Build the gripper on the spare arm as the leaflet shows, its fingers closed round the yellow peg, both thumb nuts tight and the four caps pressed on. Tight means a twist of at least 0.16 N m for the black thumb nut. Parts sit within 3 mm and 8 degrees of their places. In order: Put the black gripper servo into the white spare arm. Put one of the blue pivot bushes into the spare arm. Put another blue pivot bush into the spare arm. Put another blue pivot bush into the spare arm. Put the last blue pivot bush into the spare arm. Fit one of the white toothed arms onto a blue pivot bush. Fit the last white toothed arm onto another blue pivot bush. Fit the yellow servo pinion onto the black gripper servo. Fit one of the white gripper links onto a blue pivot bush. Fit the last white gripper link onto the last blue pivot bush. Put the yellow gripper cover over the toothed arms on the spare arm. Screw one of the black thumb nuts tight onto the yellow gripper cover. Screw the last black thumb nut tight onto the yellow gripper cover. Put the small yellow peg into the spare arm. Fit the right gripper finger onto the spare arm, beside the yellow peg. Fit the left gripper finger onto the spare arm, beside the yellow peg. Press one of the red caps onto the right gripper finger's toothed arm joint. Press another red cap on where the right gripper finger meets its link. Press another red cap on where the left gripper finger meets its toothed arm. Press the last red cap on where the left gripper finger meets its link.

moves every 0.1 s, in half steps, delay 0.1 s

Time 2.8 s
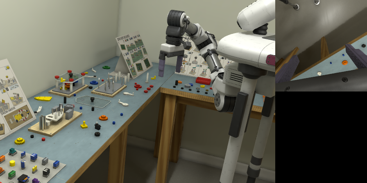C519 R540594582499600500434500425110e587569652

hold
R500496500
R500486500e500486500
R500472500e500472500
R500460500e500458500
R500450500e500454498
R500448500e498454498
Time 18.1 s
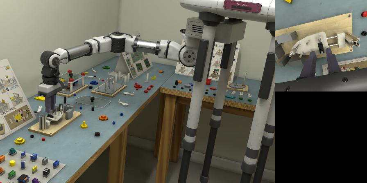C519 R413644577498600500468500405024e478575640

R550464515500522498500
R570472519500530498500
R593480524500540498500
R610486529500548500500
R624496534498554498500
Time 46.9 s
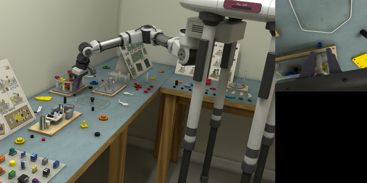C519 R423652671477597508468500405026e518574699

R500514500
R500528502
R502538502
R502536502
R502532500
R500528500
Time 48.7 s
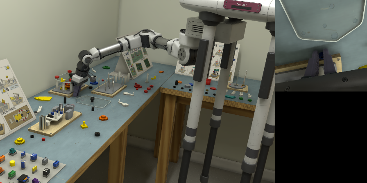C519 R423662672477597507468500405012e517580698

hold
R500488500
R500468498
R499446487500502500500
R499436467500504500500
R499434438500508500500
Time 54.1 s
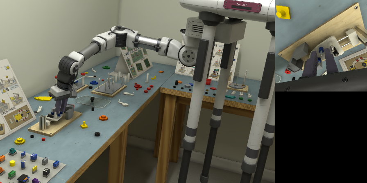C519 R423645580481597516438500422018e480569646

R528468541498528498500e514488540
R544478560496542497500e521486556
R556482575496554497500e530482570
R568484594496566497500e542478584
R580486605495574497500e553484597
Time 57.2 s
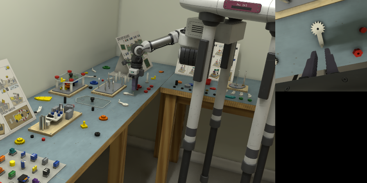C519 R504654693500600500533500594018e586566710

R486534509
R491530504
R497526504
R500520500
R500512500
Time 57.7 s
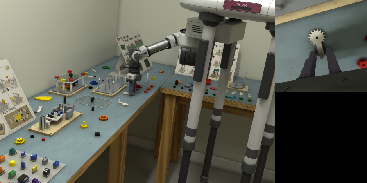C519 R501662694500600500533500594024e583570711

hold
hold
hold
R500500500500500502475
hold
hold
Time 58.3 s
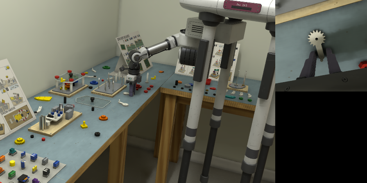C519 R501663694500600500533500594024e583571711

hold
hold
hold
hold
hold
R500486498
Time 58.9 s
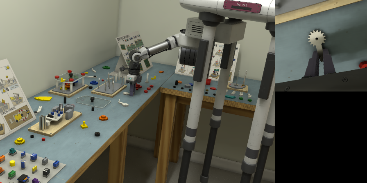C519 R501663694499600500533500594011e583571711

R498462498500498500500
R487436483500494500500
R472418459500488498500
R451416430500482498500
R436428407500474500500
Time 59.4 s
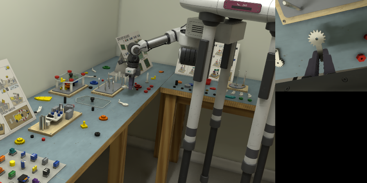C519 R496648686500600500526500597011e579562711

R427446393500470500500
R423460388500468500500
R422470385500468500500
R420478383500468500500
R418484383500468500500
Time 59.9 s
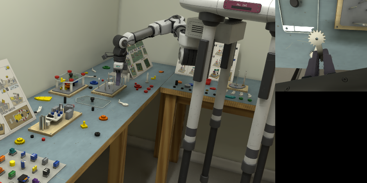C519 R477637658500600501499499600011e548558709

R418488383498468502500
R419492381498468502500e368518450
R419496381500468502500
R418500383500468500500
R418504383500468502500
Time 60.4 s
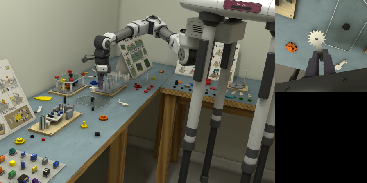C519 R457636628500600500471500596011e515561695

R418508383500468502500
R418510383500466502500
R421512389500468502500
R429516399500472502500
R440518414500476502500
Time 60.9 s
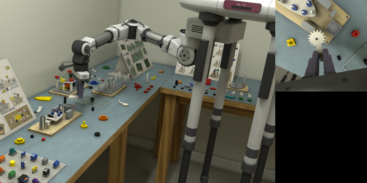C519 R437638599500600500446500584011e491566670

R449520430500480502500
R462524449500486502500
R476530470500492502500
R487526485500496502500
R495514495
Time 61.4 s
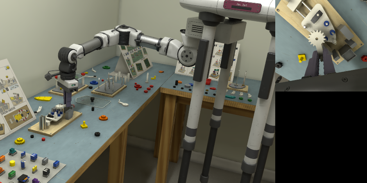C519 R429644587500600500437500578011e484572657

hold
R500500502500500500500
hold
hold
R502504500
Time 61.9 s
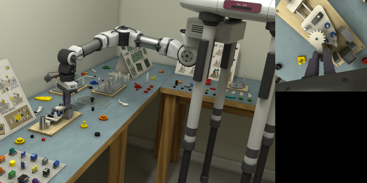C519 R429645587499600500437500578011e484572657

R502508500500500498500
R502510500
R500510500
R500510500
R500512500
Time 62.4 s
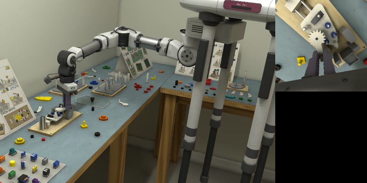C519 R429647587500600500437500578011e483573657

R500512500
R500512500
R500512500
R500512500
R500508500
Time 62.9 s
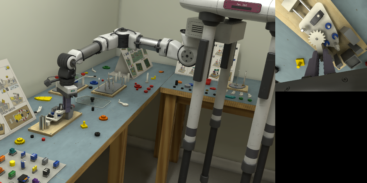C519 R429650587500600500437500578011e483575657

hold
hold
R500502500500500500514
hold
hold
hold
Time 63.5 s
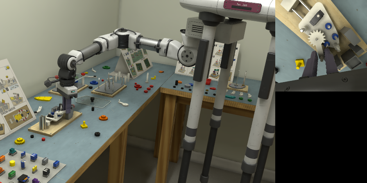C519 R429650587500600500437500578025e483575657

R500494500
R500480500
R502464502500498500500
R505456507500496500500
R511460515500490500500
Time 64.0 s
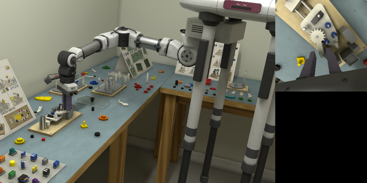C519 R429645587500600500436500577025e484572658

R520468529500480500500
R535474546500468500500
R546478563500456498500
R557480577500446498500
R567482592498436500500
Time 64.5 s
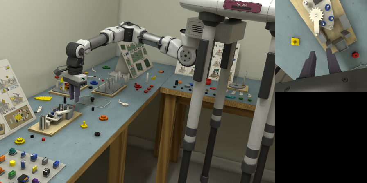C519 R438638600500600500416500554025e492567672

R575486602498430500500
R580490607500426498500
R582494607500424498500
R581500609500422498500
R581506611498422500500
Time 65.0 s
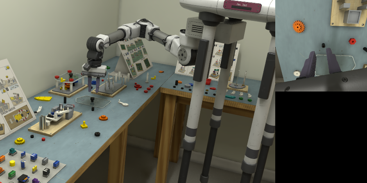C519 R458636626500600500400500492025e515565696

R581512609498424500500e622516571
R582520607500426500500e626522561
R578530604500426500500
R570542594500432500500
R556552575500446498500
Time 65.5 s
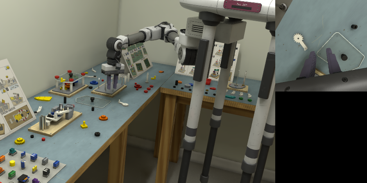C519 R477642653499600499425499434025e546570711

R540556551500462498500
R522554529500478500500
R509542514500490500500
R503522505
hold
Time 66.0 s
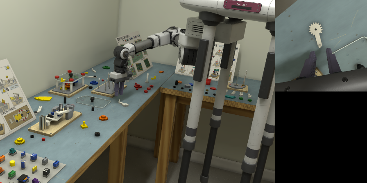C519 R483653661500600499439500421025e555575712

hold
hold
R505514497
R509526494502500500500
R514534491
R514534491
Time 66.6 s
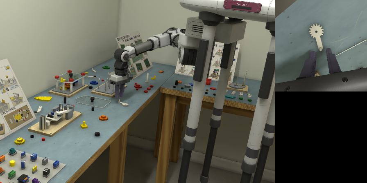C519 R485657660500600501438500421025e554577713

R509532494
R504528499
R500518500
R500512500
hold
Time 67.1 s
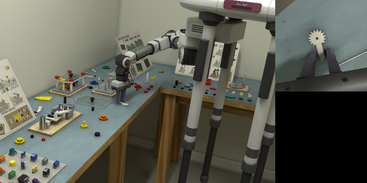C519 R486663659500600501438500421025e554580713

hold
hold
R500500500500500500475
hold
hold
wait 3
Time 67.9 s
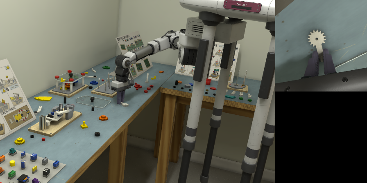C519 R486663659500600500438500421011e554580713

R500496500
R498474498
R491450494500502500500
R470428475500508500500
R444420454500514500500
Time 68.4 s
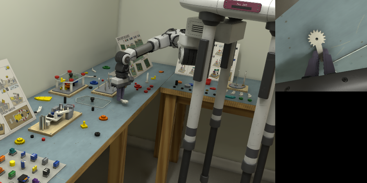C519 R484655657500600500437500423011e552575712

R420426432500520498500e399480477
R407440419500522500500
R400454410500524500500
R397464409500526500500
R395472406500528500500
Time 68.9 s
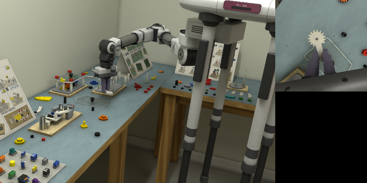C519 R461640637501600500423501437011e523571701

R393478406500528502500
R391484406500528502500
R391490408500528502500
R393496408502528502500
R395502408502526502500
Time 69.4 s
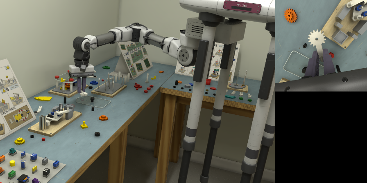C519 R434636613501600500409501457011e496571678

R402508414501524504500
R412514424499522504500
R427522440499518504500
R442528455500514502500
R463536474502510502500
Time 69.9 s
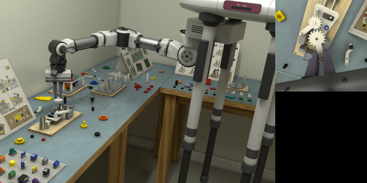C519 R414640594500600500403500474011e482575654

R480538488
R493528496
hold
hold
hold
R500502502
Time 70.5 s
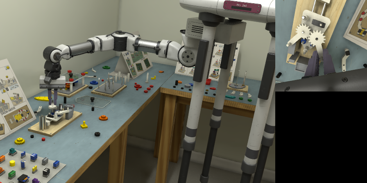C519 R412645592499600500403499476011e481578650

R502506502
R502510502498502498500
R502510500
R500510500
R500510500
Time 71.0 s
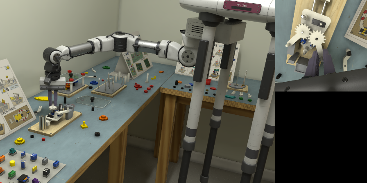C519 R412647593500600500403500477011e481579650

R500512500
R500512500
R500512500
R500512500
R500510500
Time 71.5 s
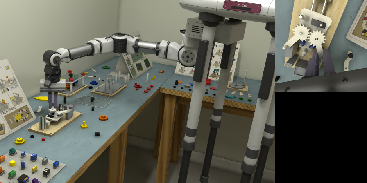C519 R412650593500600500403500477011e481580650

R500506500
hold
hold
R500502500500500500525
hold
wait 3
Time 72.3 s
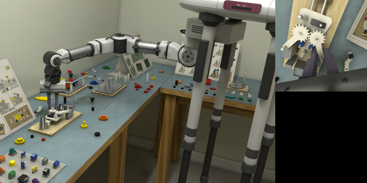C519 R412650593500600500403500477033e481581650

hold
R500494500
R500480500
R500464502
R499454504
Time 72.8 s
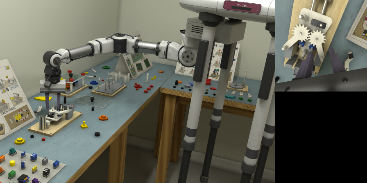C519 R412648593500600500403500477036e481579650

R502450511500498500500
R505450526
R509452543500496500500
R512456560500496500500
R513464566500496500500
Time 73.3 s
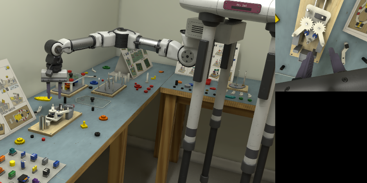C519 R413636599500600500403500475036e484572658

R513486556500496498500
R509504537
R505508517
hold
hold
